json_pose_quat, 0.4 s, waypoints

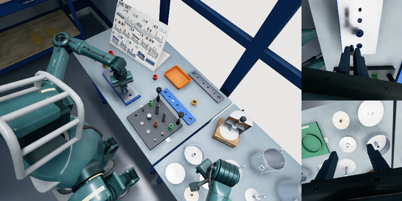R 401 -398 1056, 0 0 -100, 0 100 0, 62. L 393 203 953, 0 0 -100, 97 -26 0, 9. Base. Camera 191 -316 1808, 29 38 -88, 80 -60 1
{"right": {"position": [0.401, -0.398, 1.056], "rotation": [0.002, 0.000, 1.000, 0.000], "gripper": 0.062}, "left": {"position": [0.393, 0.203, 0.953], "rotation": [0.002, 0.794, 0.608, -0.001], "gripper": 0.009}, "base": [0.000, 0.000, 0.000]}

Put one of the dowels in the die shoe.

{"left": {"position": [0.411, 0.308, 0.941], "rotation": [-0.002, 0.731, 0.682, -0.001], "gripper": 0.000}}
